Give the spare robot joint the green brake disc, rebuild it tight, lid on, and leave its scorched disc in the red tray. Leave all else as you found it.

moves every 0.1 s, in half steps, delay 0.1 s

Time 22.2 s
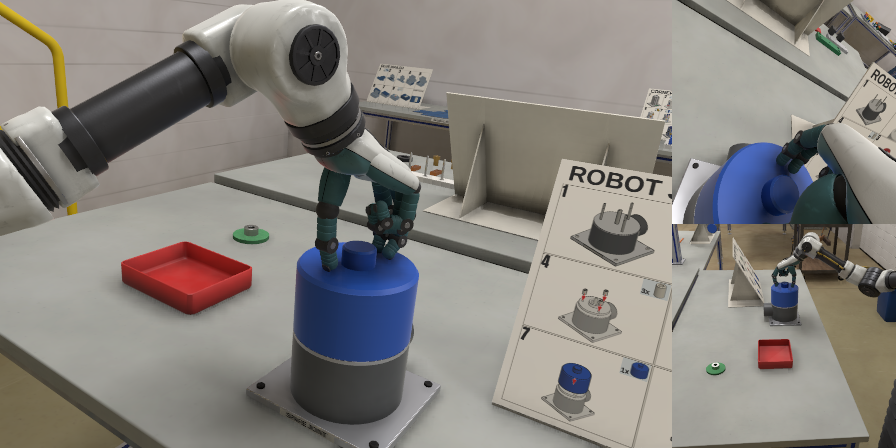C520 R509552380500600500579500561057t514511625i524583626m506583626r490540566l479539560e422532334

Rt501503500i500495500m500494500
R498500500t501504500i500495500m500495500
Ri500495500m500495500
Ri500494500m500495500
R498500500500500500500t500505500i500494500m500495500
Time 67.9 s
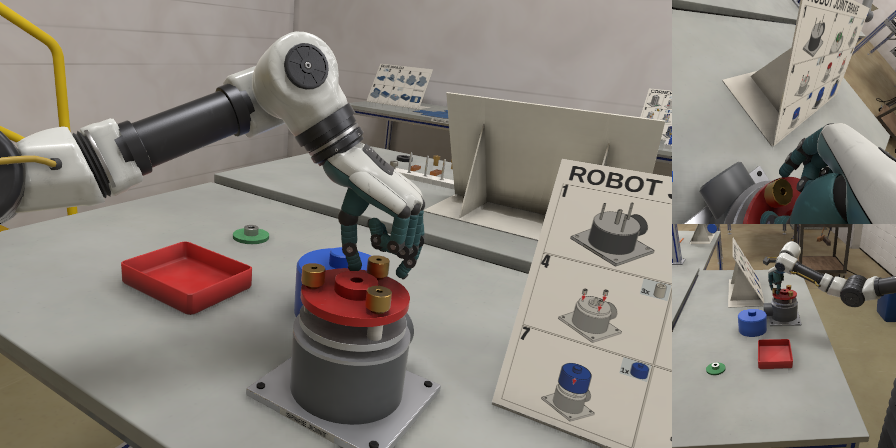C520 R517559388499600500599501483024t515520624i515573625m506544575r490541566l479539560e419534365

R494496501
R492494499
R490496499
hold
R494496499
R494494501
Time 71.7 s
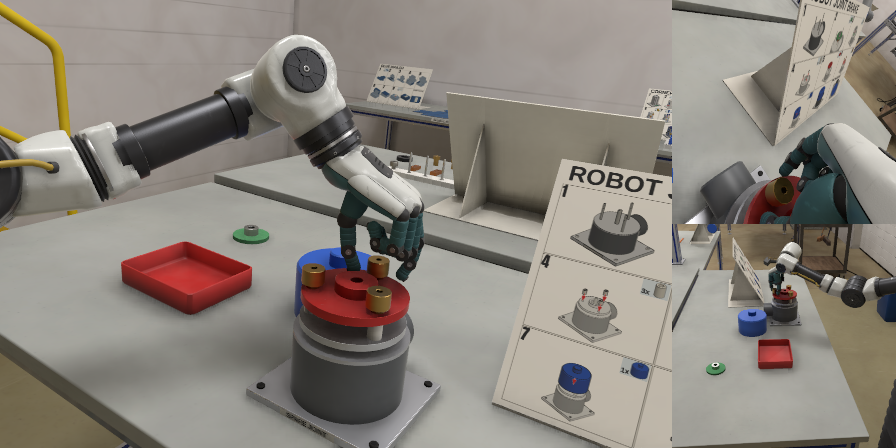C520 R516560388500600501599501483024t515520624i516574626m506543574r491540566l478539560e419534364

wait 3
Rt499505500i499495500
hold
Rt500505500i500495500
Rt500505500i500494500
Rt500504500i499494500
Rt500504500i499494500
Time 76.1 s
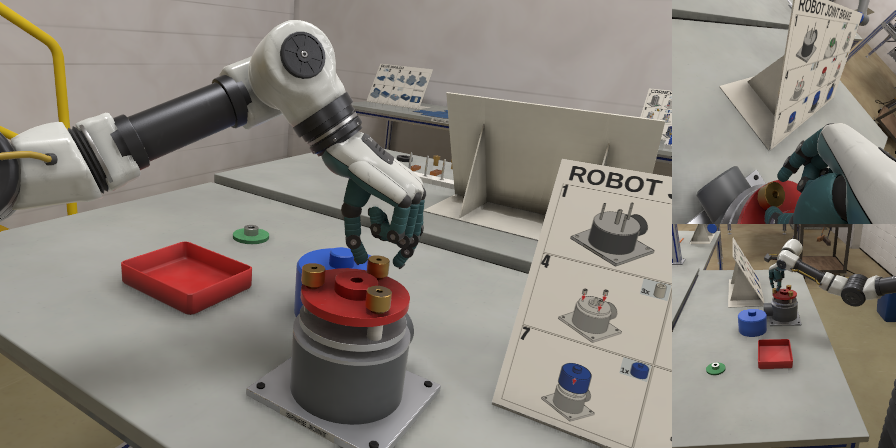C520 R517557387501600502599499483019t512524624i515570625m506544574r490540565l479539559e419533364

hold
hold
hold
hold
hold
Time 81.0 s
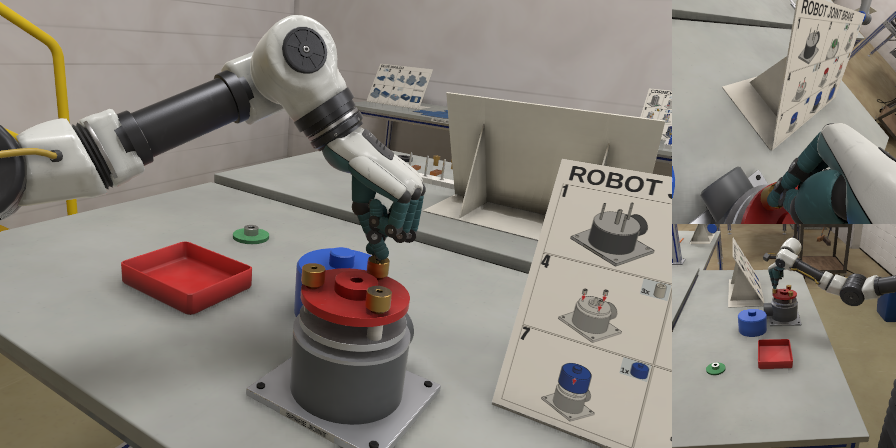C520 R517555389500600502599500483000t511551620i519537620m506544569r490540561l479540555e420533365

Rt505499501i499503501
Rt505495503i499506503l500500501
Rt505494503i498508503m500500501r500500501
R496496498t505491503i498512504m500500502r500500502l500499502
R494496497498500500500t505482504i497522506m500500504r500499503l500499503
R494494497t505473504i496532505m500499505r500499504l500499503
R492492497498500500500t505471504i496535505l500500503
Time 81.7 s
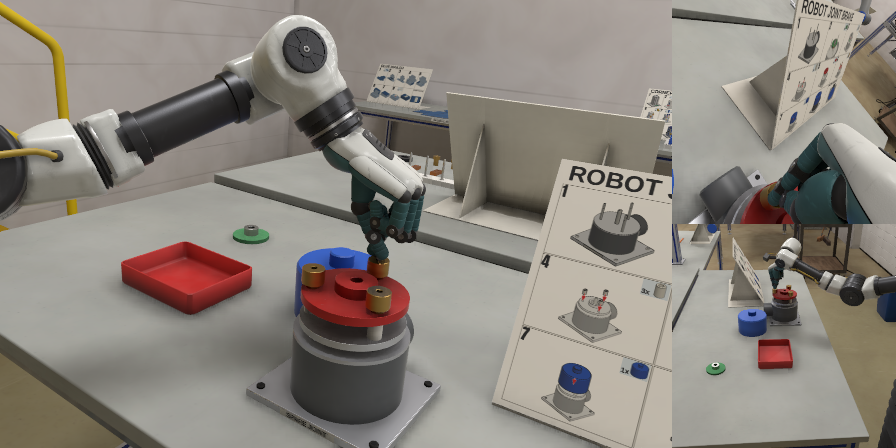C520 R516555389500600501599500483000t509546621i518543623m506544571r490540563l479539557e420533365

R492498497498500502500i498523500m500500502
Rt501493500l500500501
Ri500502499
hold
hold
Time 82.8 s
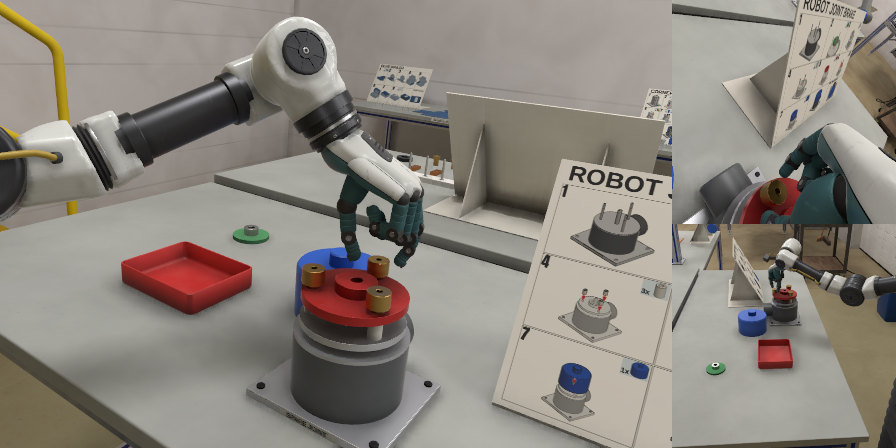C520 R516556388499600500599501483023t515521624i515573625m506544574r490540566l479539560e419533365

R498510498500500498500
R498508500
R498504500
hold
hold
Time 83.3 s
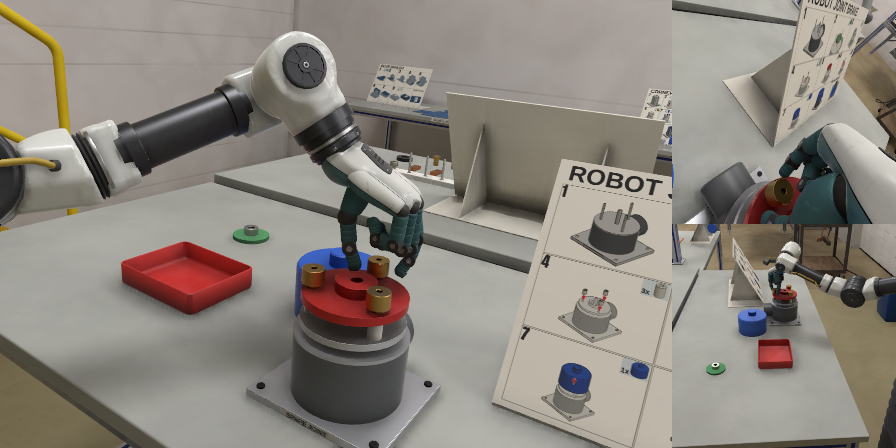C520 R516559388500600500599500483023t515521624i515573625m506544574r490540566l479539560e419534364

hold
R496496498t500506500i500496500
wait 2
Rt500504500i500496500
Rt500504500
Rt500504500i500496500
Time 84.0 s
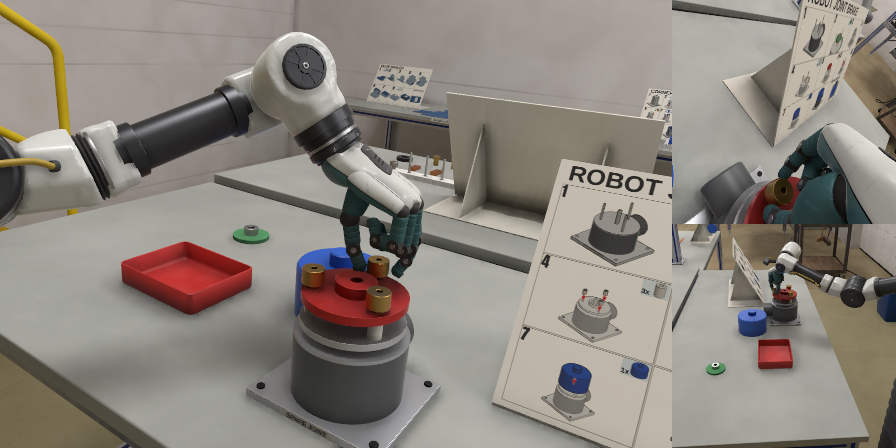C520 R516559388500600500599500483014t515527624i515569625m506544574r490540566l479539560e419534364

Rt500504500i500496500
Rt500504500
Rt500505500i500496500
Rt500506500i500495500
Rt500507499i500494500
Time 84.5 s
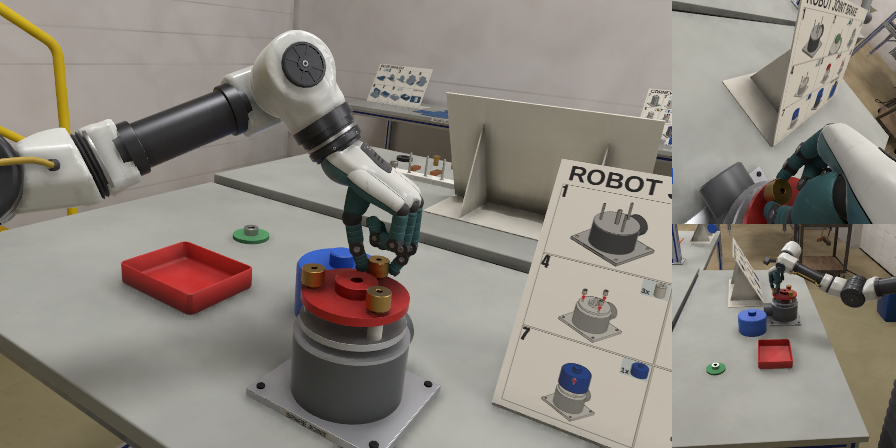C520 R516559388500600500599500483010t515530625i516565626m507544575r490540566l478539560e419534364

R496502500t499508499i500493500
Rt499508499i500492499
Rt500503499i501491499
Rt500506498i501493498
Rt501513496i502487496m500499498r500501499l501500499
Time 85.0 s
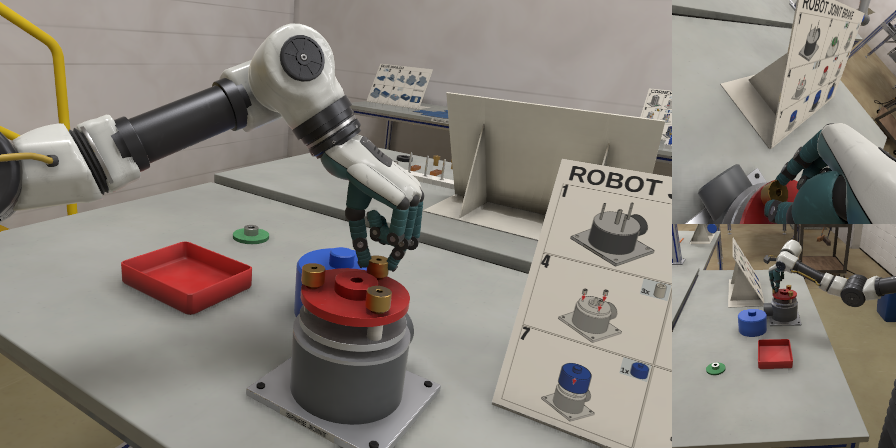C520 R516557388501600500599499483007t515531626i515561627m506544575r490540566l478539560e419533365

R494516501t501519495i503483494m500500497r500500497l501500497
Rt501520494i503481493
Rm500500497r500500497
Rm500500497r500500497l501501498
Rm500500497l501501498
Rm500500497r500500497l500500498
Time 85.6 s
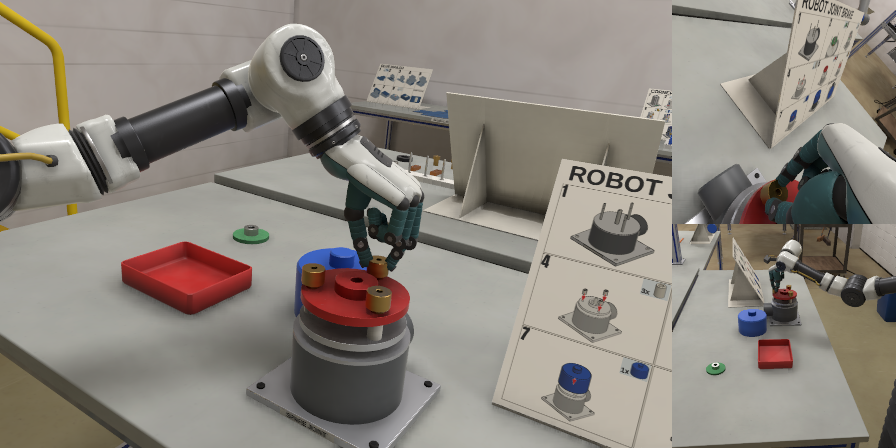C520 R516557388501600500598499483004t516533625i515560626m507545571r491540561l479540556e419534364

Rm499500497r499500497l500500498
Rm499500497l500500498
R496514502m499500497r500501498l500501498
Rm500500497l500501498
Rm500500497l500501498
Rr499501499
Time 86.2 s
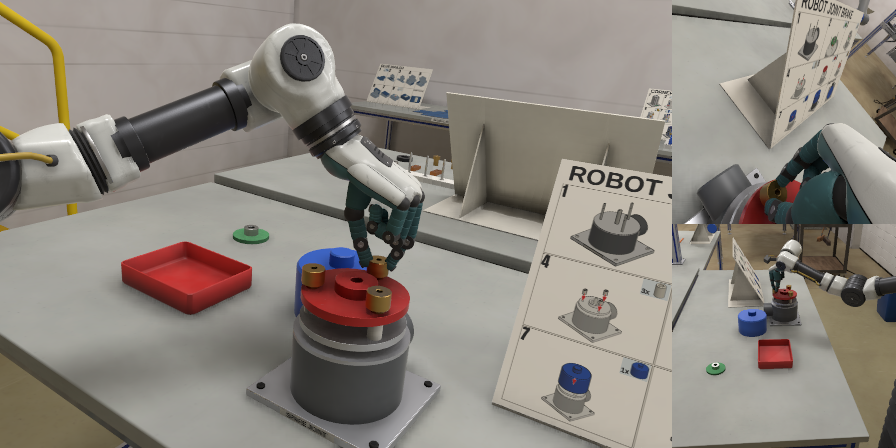C520 R516557388501600500598499483005t516533625i516559626m507546566r491541558l478541553e419533365

R496514502m499500498
R496510502m499499498r499501499l501501499
R496508500r500501499
R494506503r500501499
R494506503r500501499
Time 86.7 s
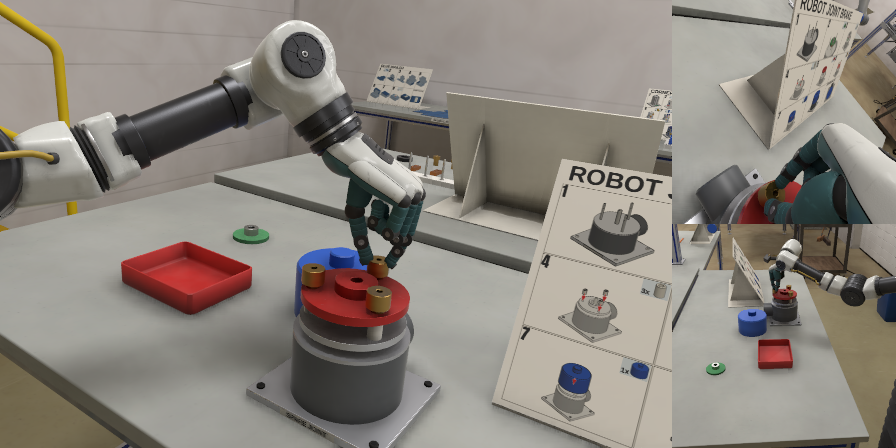C520 R517556388501600500598499483002t516534624i516557626m507545563r490542556l478542551e419533365

R494516503i502490496
R496510498t502509497
R496506496t502498502i499502502m500498511r500498510l501497509
R496502496t504497503
R496500498t506496504i499504503
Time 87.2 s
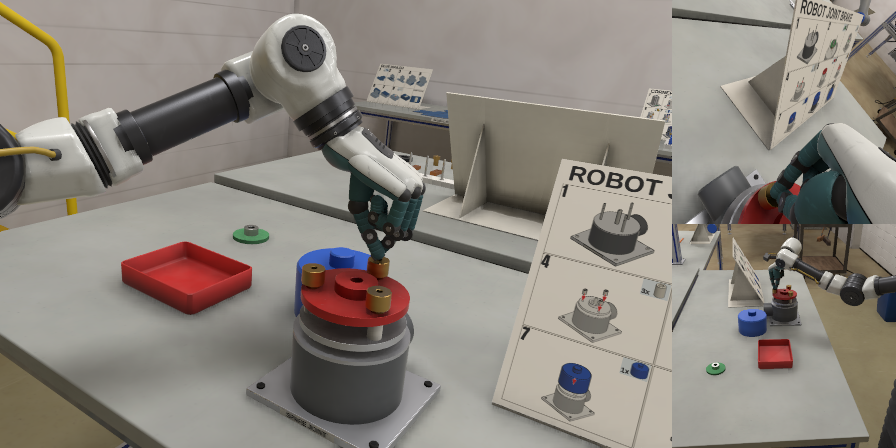C520 R516555388500600500599500483000t509544622i518548624m506543569r490541561l478540555e420532365

R498500498t505502502
Rt503505499i501495499m500501500
R494500499t502511496i502488496m500500497r500500498l501500498
Rt502512495i502486495r500500497
R496494498500500500500t501509497i501490497m500500497l501500497
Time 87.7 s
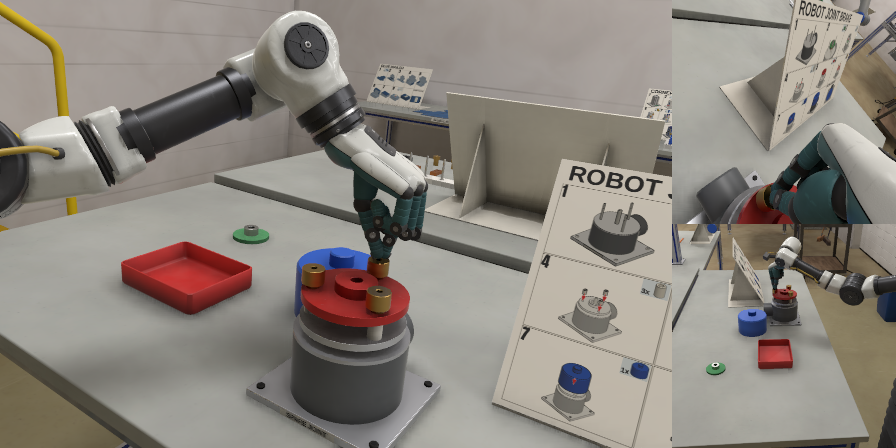C520 R517554388500600500599500483000t514543624i518550625m506544573r490541565l479539559e420532365

Rt502503499i500498499m500500497r500500497l500500497
Rt504499501i499504501m500500499r500500499l500501499
Rm500500501r500500501l500500501
Rm500500503r500500503l500500503
Rr500500503
Rm500500502l500500502
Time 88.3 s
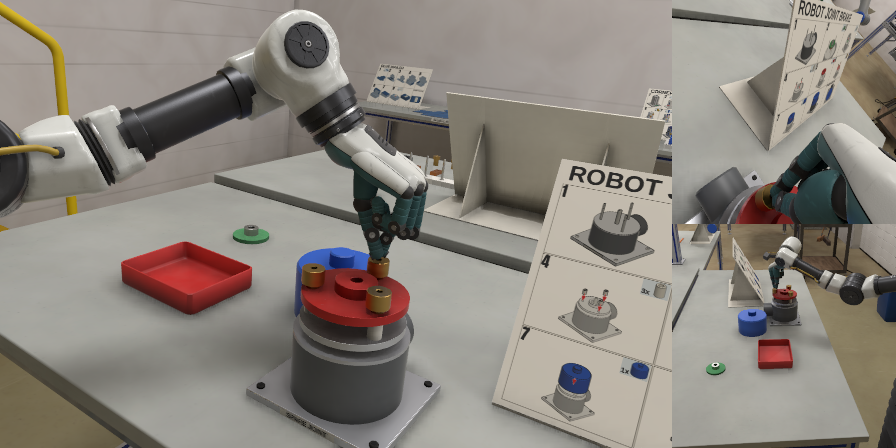C520 R517554388500600500599500483000t511542624i517547624m506544572r490541563l479539557e420532365

Rr500500501
Rr500500501
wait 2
Rm500500501
R496494500500502498500t504501500
R496494500500508498500t504495501i499509502
R494494501500514500500t504486501i498518502
R494492501500520500500t503481500i497525501
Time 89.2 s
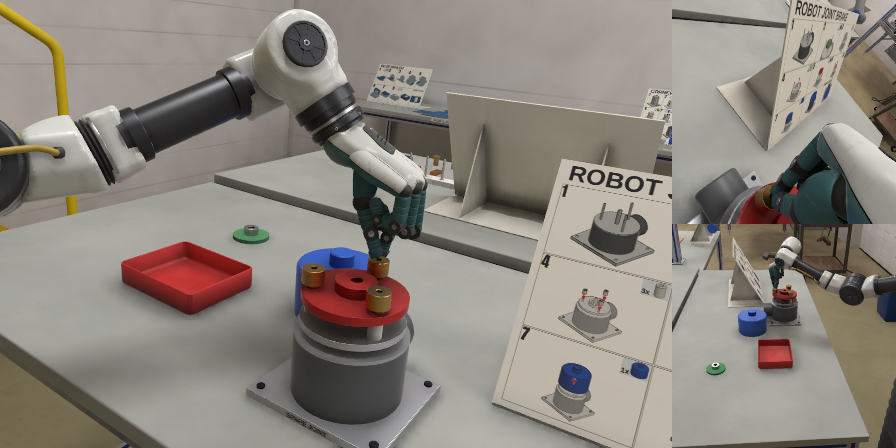C520 R517554388501600500598499480000t513539625i517550625m506544575r490541566l479539559e420532366

R494492501500518500500t501485499i499518499
R494492499500512500500t500491499
hold
R496496498
hold
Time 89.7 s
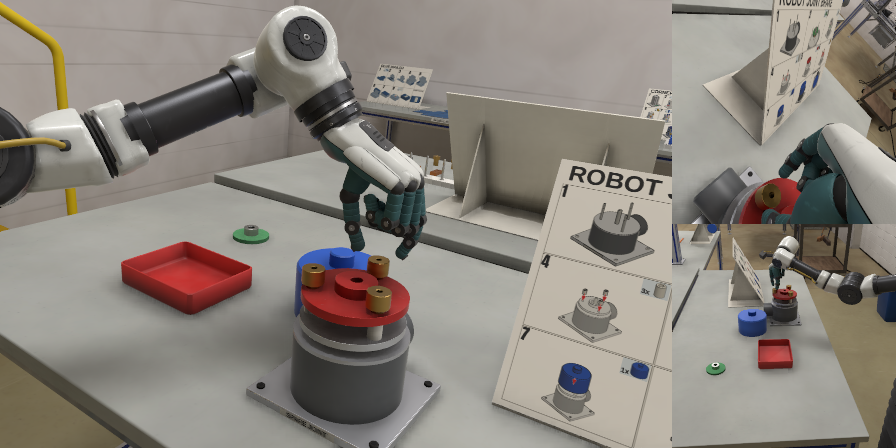C520 R516553388500600500595500470021t515522624i516572625m507544575r490541566l479539559e420530368

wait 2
R496502500500508500500
R496506500500516500500
R496510500500522500500
R496508502500522500500
R494508501500522500500
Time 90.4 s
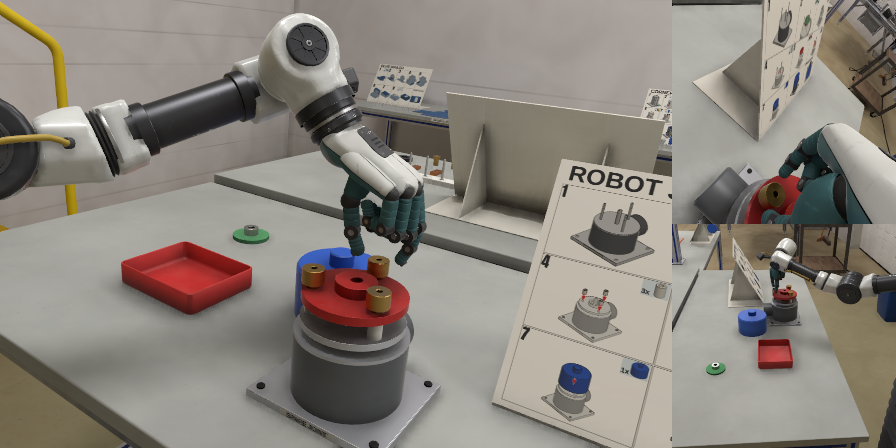C520 R516555388500600501591500459021t515522624i516572625m507544575r490541566l479539559e419529371

R494508501500520500500
R494510499498520500500
R494510499498516500500
R494506499500510500500
R494506499
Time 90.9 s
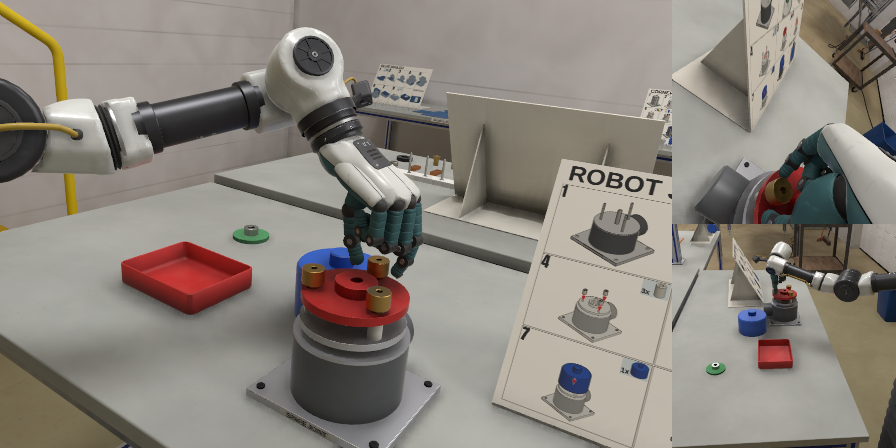C520 R516559388500600500584500445021t515522624i516572625m507544575r490541566l479539559e419525375

hold
hold
hold
Rt500505500i499495500
R496496498
Rt500505500i500495500
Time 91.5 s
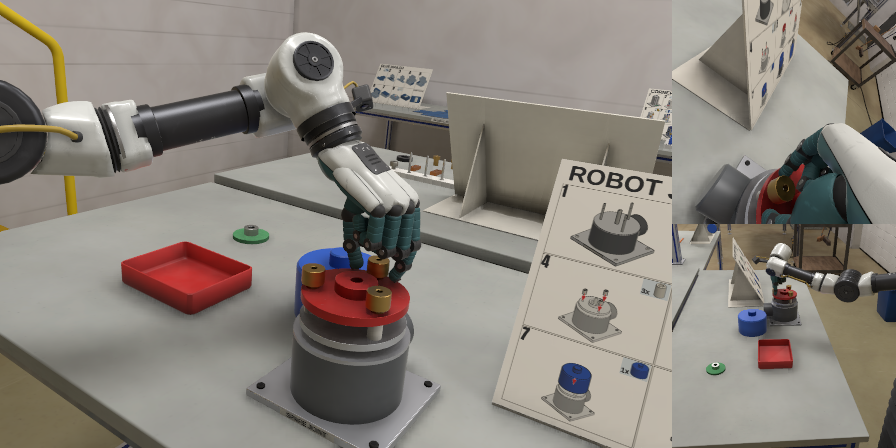C520 R516560388499600500583501445018t515524624i515570625m507544575r490541566l479539559e419526375

Rt500504500i500494500
R496496500t500504500i500494500
Ri500494500
Rt500504500i501492499
Rt500504500i501492499
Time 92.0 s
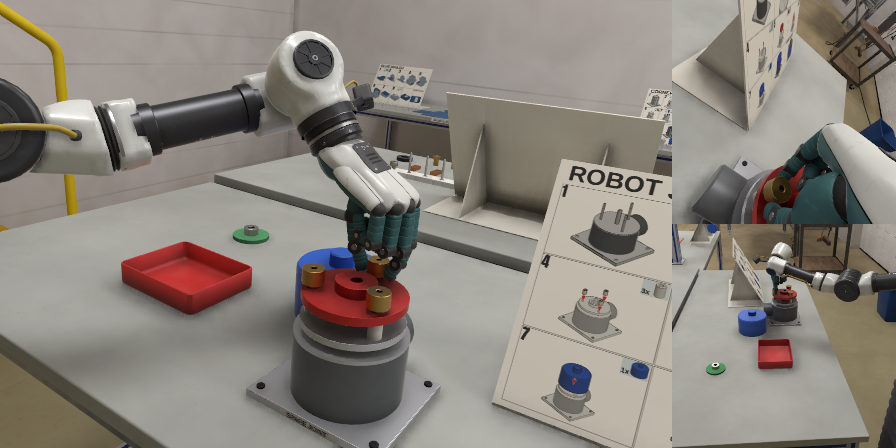C520 R516559387500600500583500444010t515529624i515564626m507544575r490540566l479539559e419525375

Rt500504500i501493500
Rt500505500i501494500
R499508510t500506499i500499499
Rt500507500
R499510508t501507500
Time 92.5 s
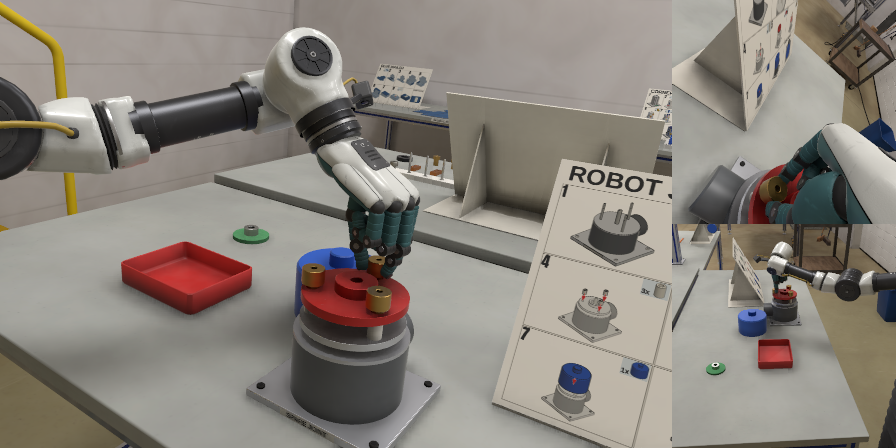C520 R516558387500600500583500444006t514532625i515561626m507544575r490540566l478539559e419525375

Rt501507499
Rt501509499
Rt501509497i501493498m499499499
R501512510t503519493i503482494m499499497r500500498l500500498
Rt504529487i505472488r500500497l501500497
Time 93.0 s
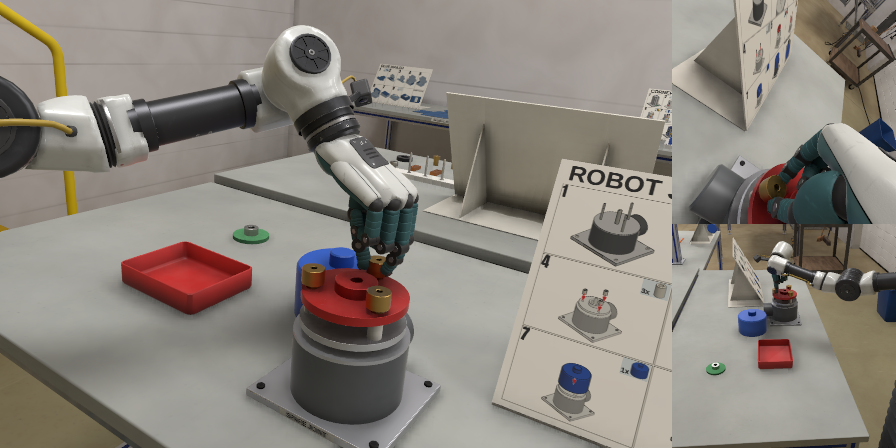C520 R515558387500600500583500444002t514536625i515561626m507544575r490540566l478539559e419525375

Rt505531486i506471487m500500497
Rm500500497r500500497l501501497
Rt509520491i504476489m500500497r500500497
Rt508508497i503485492m500500497l500501498
Rt505484509i497517507m500496505r499500504l500499504
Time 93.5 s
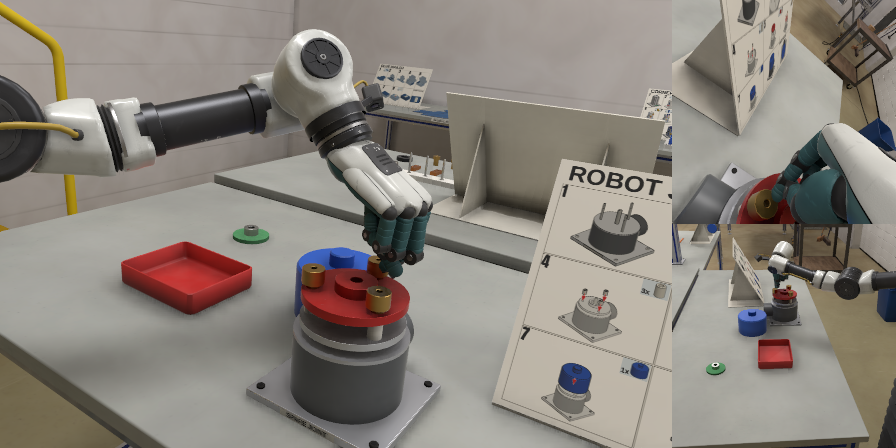C520 R519558383500600500582500443000t510560615i519541619m506548569r491540561l479540555e420524374

R477508534500488500500t505487507i498507503m501495505r499500504l500499504
R494496505500500500500t506498501i500493497m501496502r500501501l501500501 B500500500
R502494498t508515491i503478489m501500497r500500497l501501497
Rt507515492m500500497r500500497l501501497
Rt508513494i502487493m500500497r500500497l501501498
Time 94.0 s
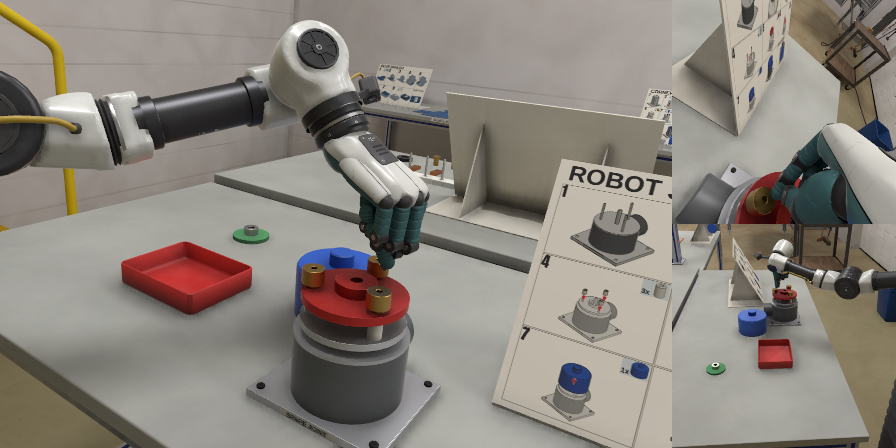C520 R518556383501600498582499443000t510556617i519541619m506546569r490541562l478540556e420524374

Rt507508497i501494497m500500498r500500497l500501498
Ri501498499m501499500
R496500498t507501501m502498500r500501497l500500498
R498498496i501497498l500501498
R498494496t506502501m501497500r500501498
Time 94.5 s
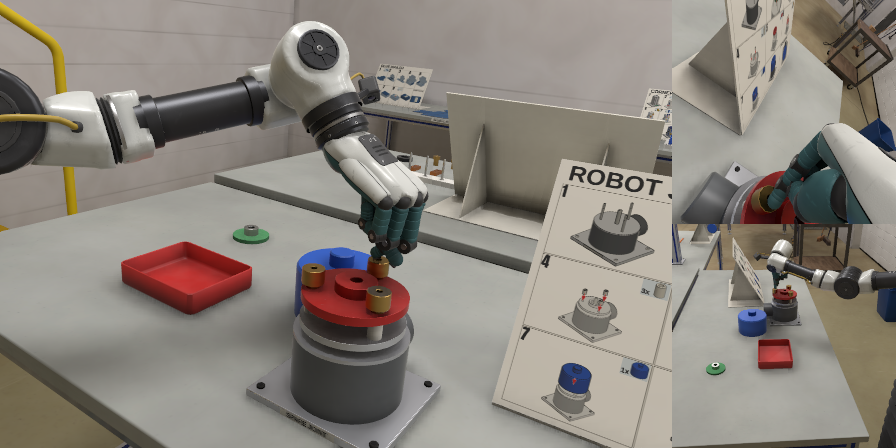C520 R518557385500600500582500443000t512563614i520534616m505549565r490541558l478541553e420523374

R496486496i500500499r499501498l500501498
R494482497t502480510i496520511m500496507r500499506l501498505
R494482497t502481509i496518511m500496509r500498509l501497508
R494486499
Rt506497501i499504501m500499503r500500503l500499503
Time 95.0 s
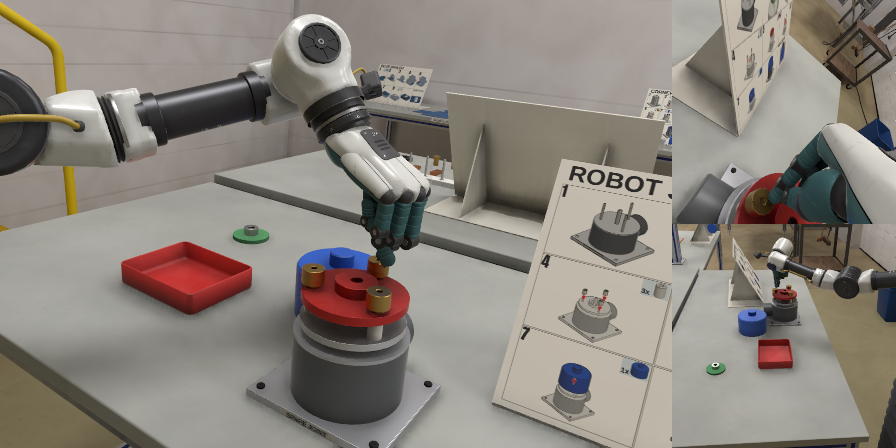C520 R518555384500600499582500443000t509553620i518541622m506544571r490540564l479539558e420523374

Rt507508497i501494496m500500499r500501498l500501498
Rt509518491i504483490m500500498l500500498
Ri503485492m500500497r500500497l501500497
Rt508515493i501493497
Rt505500501i499508504m500499506
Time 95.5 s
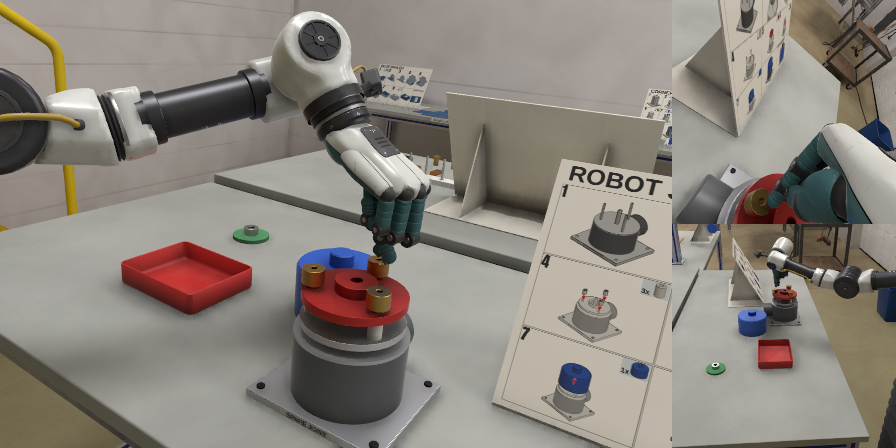C520 R518554384500600499582500443000t509555619i519537620m506545571r490540562l479539557e420523374

Rt504477508i499535509m499506531r500500501l500501500
Rt501452507i502557506m498531551r500500502l500500501
Rt500443503i503556503m499554548l500500502
Rt505459498i505537496m501551525r500500503l500500503
Rt506475496l500500503
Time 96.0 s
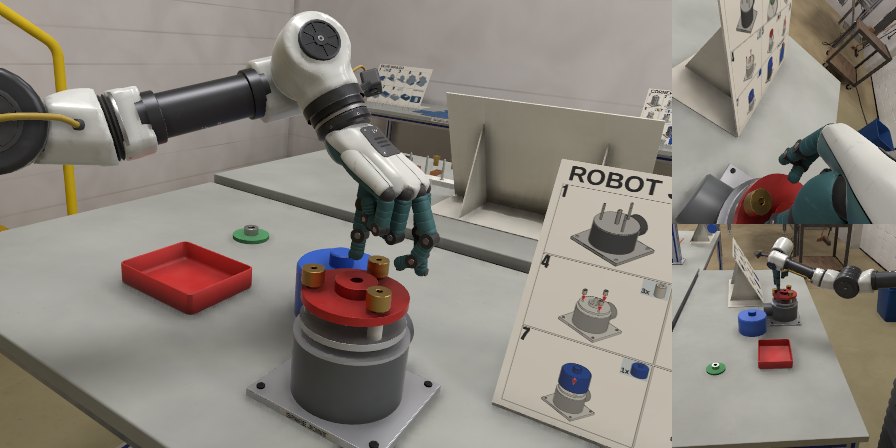C520 R518554384500600499582500443067t509506627i521594628m504582625r490540564l479539557e420523374

Rt505487497i502508497m502516499
R496496498
Ri501502499
Rt500501500i501499500m500499500
R496496500t500517501i500483501m500487500
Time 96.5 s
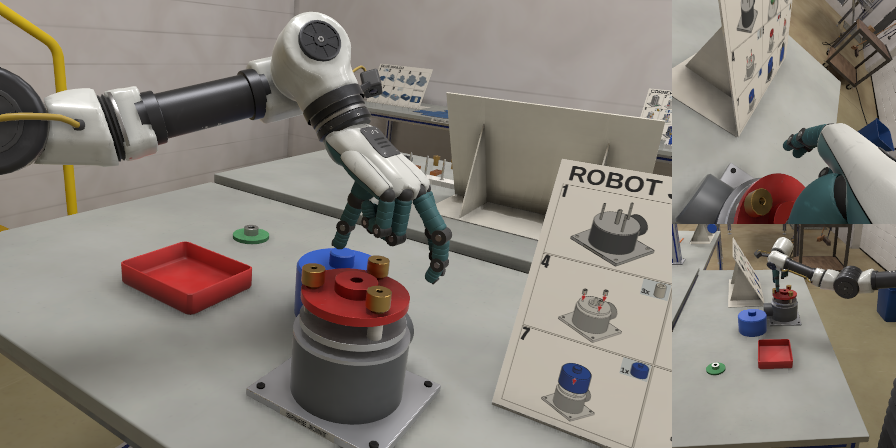C520 R518554384500600499582500443096t515488623i524606624m507606625r490540566l479539560e420523374

R494496505
R493498511t500514501i500486501m500488500
R493498511500498500500t500513500i500487500m500488500
R493498511t500514500i500487500m500488500
R493498509t500513500i500488500m500488500
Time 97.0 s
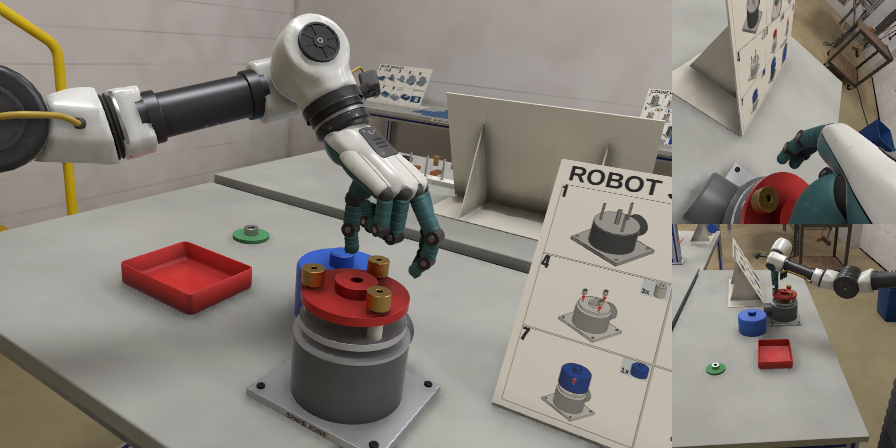C520 R517555386500600499583500444061t515509625i524583625m507588625r490540566l479539560e420523375

R493500509t500504500i500495500m500488500
R495502507t500502500i500497500m500495500
R494504505502498500500t500502500m500495500
R494506501t500506499i500495499m500498499r500500499l500500499
R496506498t500500499i500499500m500499500r499500500l499500500
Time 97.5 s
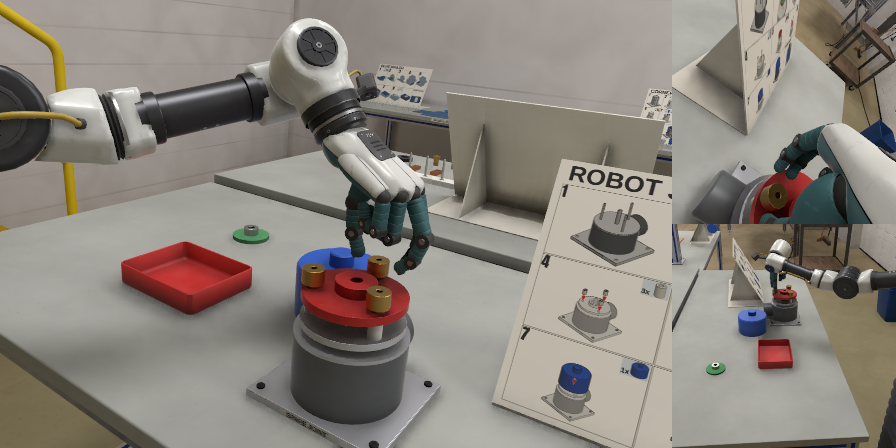C520 R517556388500600500583500445041t515519625i524574625m506575625r490540566l479539560e420523376

R498506498t501510498i500495499m500495499r500500499l500500499
R496506500t500499501i500502501m500500501r500500501l500500501
R494506501
R494504501t499495501
R496500498i500501500m500501500
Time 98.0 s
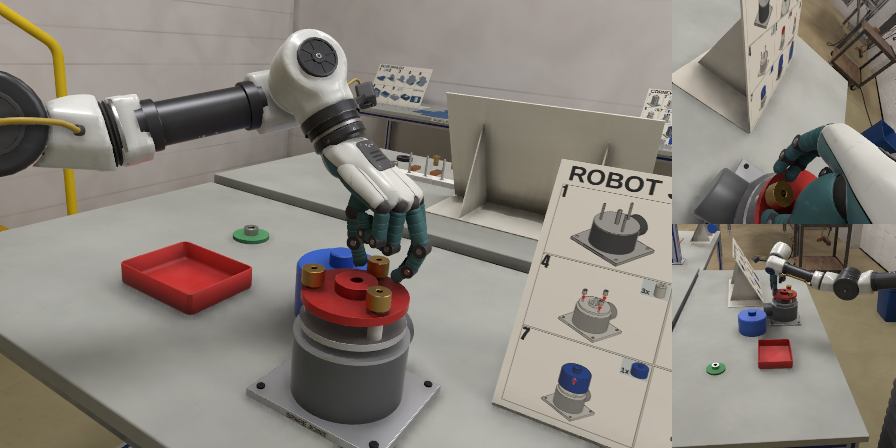C520 R517559388500600500583500445037t515521625i524573626m506573626r490540566l479539560e419524376

Rl500500499
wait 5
R496494498
hold
hold
hold
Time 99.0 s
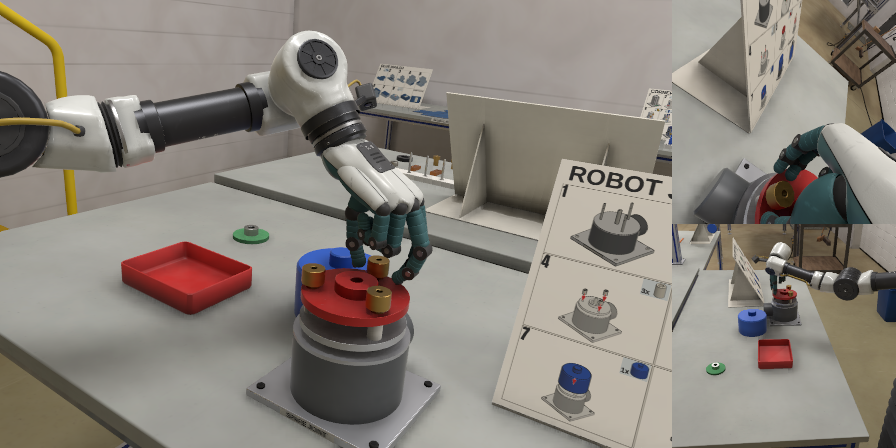C520 R517559388500600500583500445039t515520624i524573626m506574625r490540566l479539559e419524376

R494496497
R492496497
hold
R492498499
hold
hold
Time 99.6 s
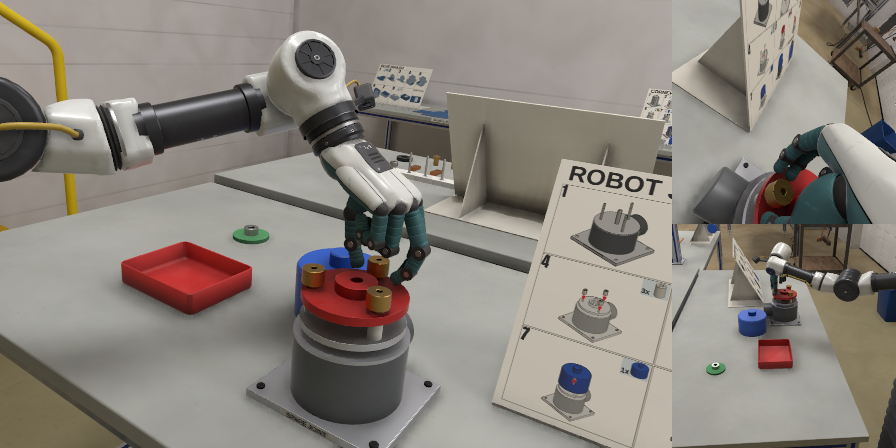C520 R517559388500600500583500445039t515520624i524573626m506574625r490540566l479539559e419525375

hold
Rt500505500i500494500m500495500
hold
Rt500505500i500494500m500495500
Rt500504500i500494500m500495500
Rt500504500i500494500m500495500
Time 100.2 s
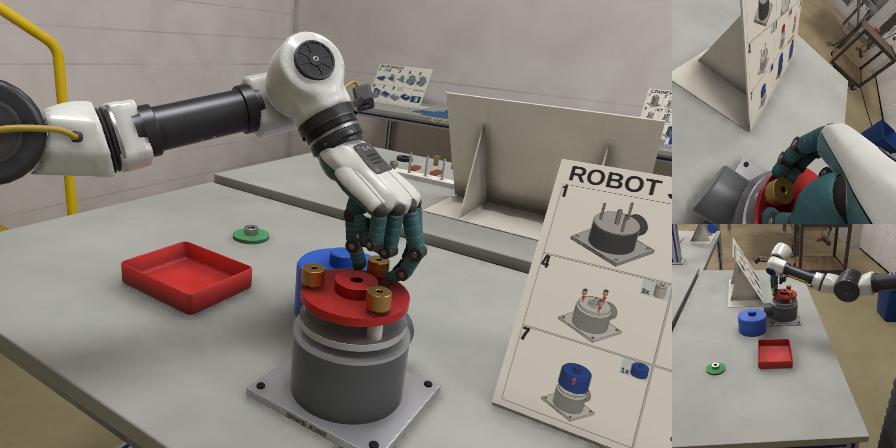C520 R516559388500600500583500445029t515524624i524568626m506569625r490540566l479539559e419526375

Rt500504500i500494500m500495500
Rt500505500i500494500m500495500
Rt500505500i500493500m500495500
Rt500505500i500492500m500494500
Rt501507500i499491499m500494500
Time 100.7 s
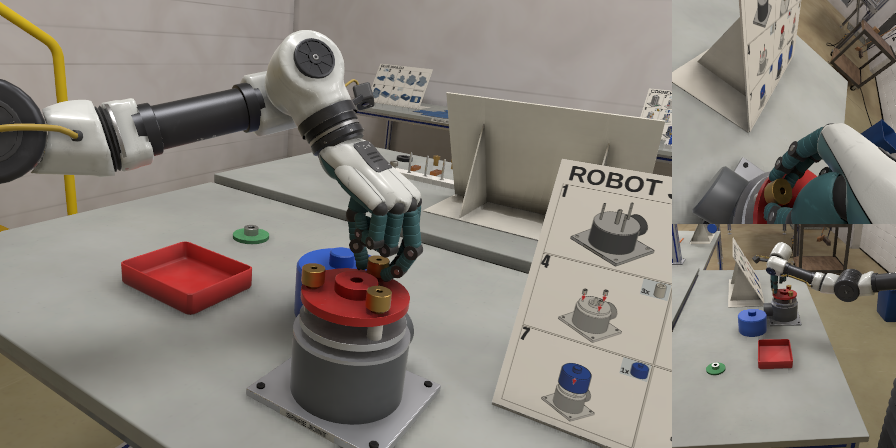C520 R516559388500600500583500445018t514529625i524561626m506562626r490540566l478539559e419526375

Rt502508499i499490498m500494499
R494504505500500500500t503509499m500493499
Rt502504499i499494498m500493499
Rt502505499m500496499
Rt502511497i497490497m500498498r500500499
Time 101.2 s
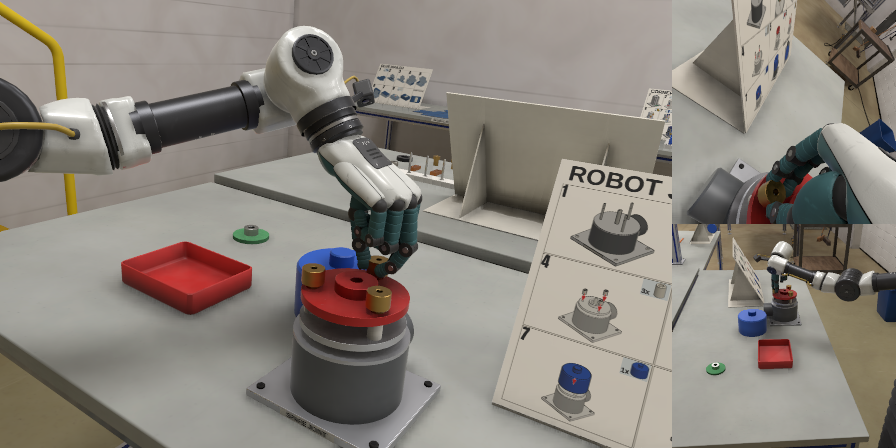C520 R516558386501600500583499444010t513531625i526558627m506554626r490540566l478539559e419525375

Rt503518495i496487496m500496497r500500497l501500497
R497512508t503522493i495484495m500494496
Rr500500497
Rr500500497l501501498
Rm500498499r500500497l501501498
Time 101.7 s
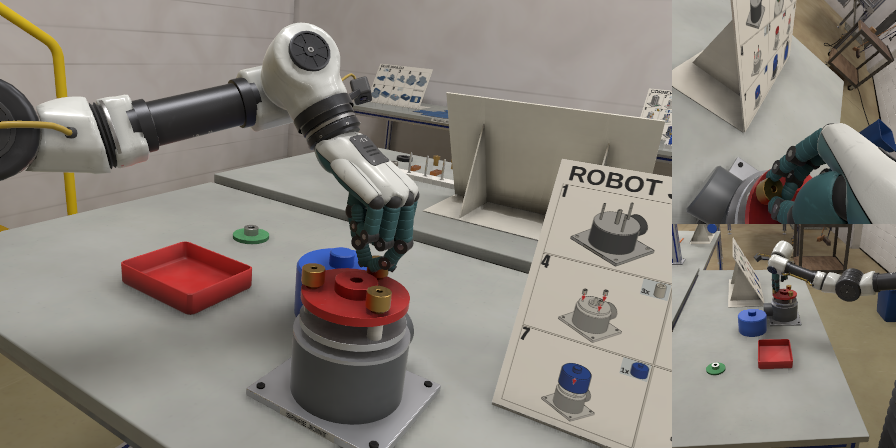C520 R515557386501600500583499444004t513536624i527560628m506549622r490540564l479539557e419526375

Rr500500497l500500498
Rm500499500r500500497l500500498
R502508504498502502500t503508497l500500498
Rr500501497l501501498
Rt500502500l500501498
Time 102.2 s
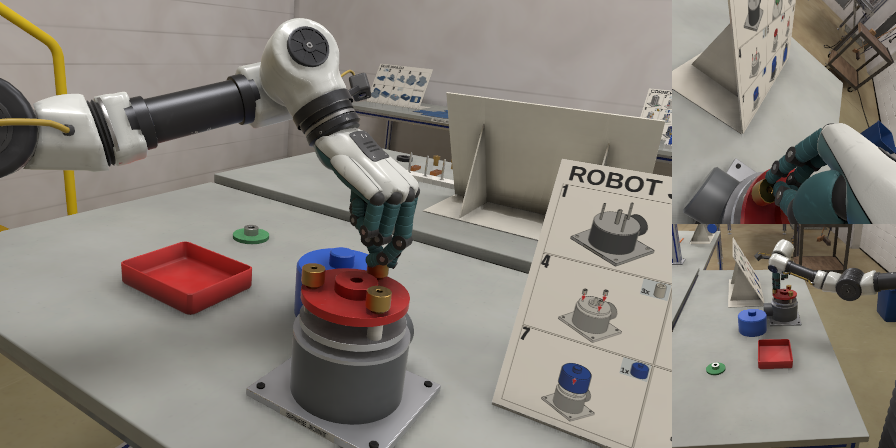C520 R516555386502600500583498445000t517551619i525554626m505547621r491540559l478540554e419525375

R496518504498500504500r499501498
Rr499501499l500501499
R491510513500498502500t501501500m501499501
Ri498494498r500502499
Rm500499500
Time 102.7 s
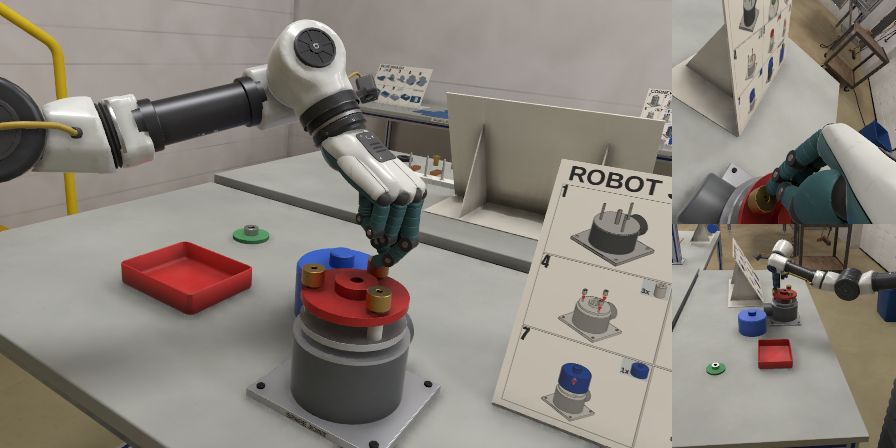C520 R517556385502600498582498443000t516554619i523549625m505546621r490542556l478541551e420525374

Rt500495501i499496499m500504501r500500501
Rt500480504i501511501m501518503l500500503
Rt499466505i502523501m501528504r500498505l501498506
Rt499464506i502525501r500498509l500498504
Rt499466505i502526499m500520502l500499502
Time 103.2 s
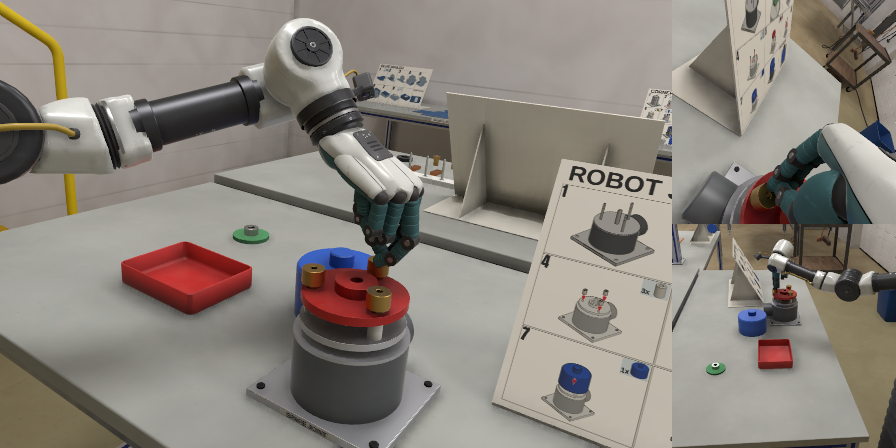C520 R516555386502600499583498444000t516547619i523555625m506558624r490542558l478541554e419526374

Rt499466504i499512498m500509500l500500502
Rt499463504i499504499
Rt499460503
Rt498463502l500500502
Rt499497500i500499500
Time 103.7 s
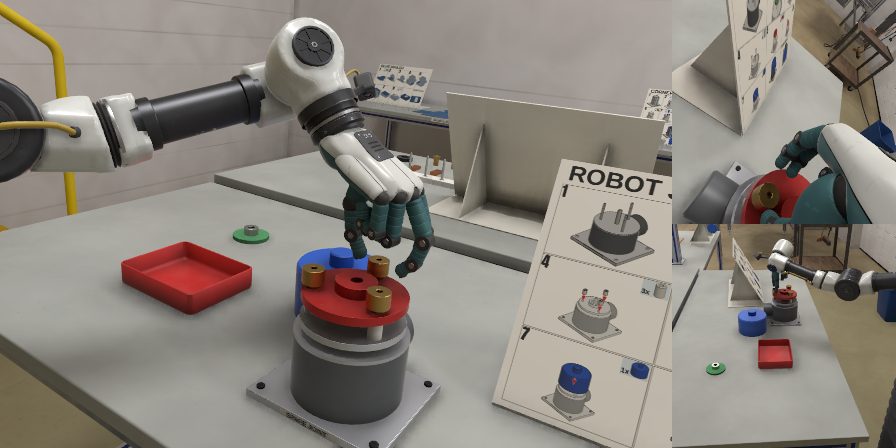C520 R516557386500600500583500444053t516511624i524579625m506578625r490540566l478540558e419526374

Rt500513501l501500501
Rt500517501
Rt500511500l501499500
Rt500505500
hold
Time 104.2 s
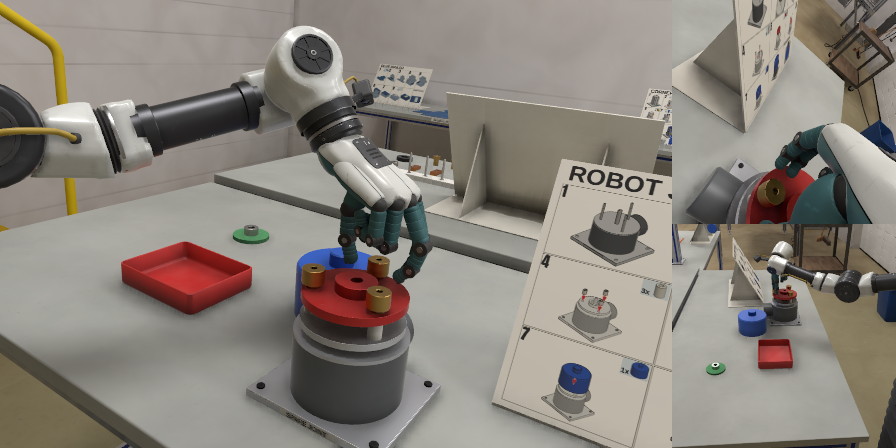C520 R516558386500600499583499444049t515514624i524578625m507578625r490540566l479539559e419527374

hold
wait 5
R496502504
R495506509502500500500
R495506509
hold
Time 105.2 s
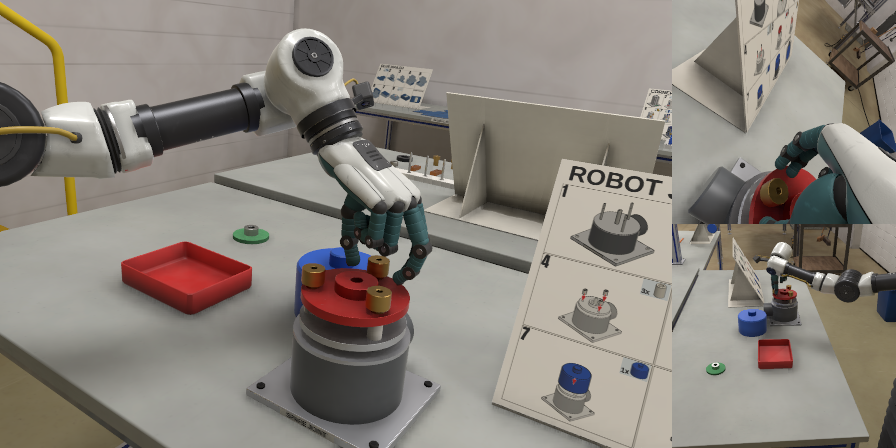C520 R516559387500600500583500444048t515515624i524578625m507578625r490540566l479539559e419526374

hold
hold
hold
R498496498
R502496496
R506496495
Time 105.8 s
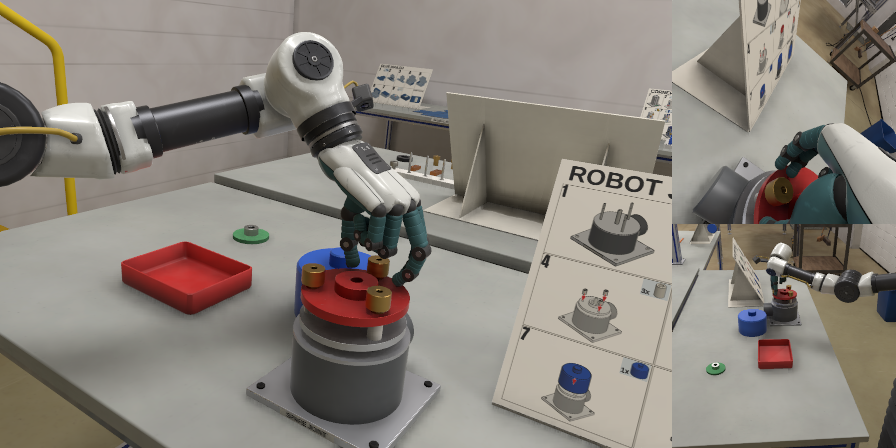C520 R516559388500600500583500444048t515515624i524578625m507578625r490540566l479539559e419526375

R506496495
R506494497500500500500
R504494498
hold
hold
